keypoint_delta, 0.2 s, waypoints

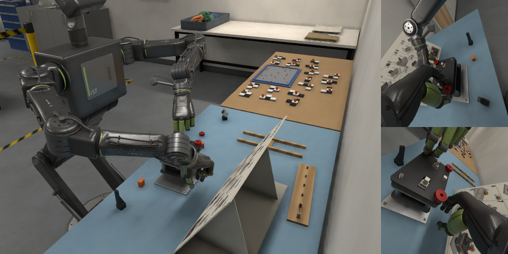R 6 615 722, 0 100 0, 58 0 81, 29, tips 15 25 125, 24 69 126, 6 69 126, -10 40 66, -21 39 60. L -49 534 888, 1 100 0, -2 0 100, 28, tips 15 -25 125, 24 -69 126, 6 -68 125, -10 -40 66, -21 -40 59. Base. Camera 673, -1 50 87, 100 2 0

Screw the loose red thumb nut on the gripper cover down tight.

R500500500499500500500500499t500500500i500500500m500500500r500500500l499500500 L500500499472500485528500517t500500500i500500500m500501500r500500500l500501501 B500500500
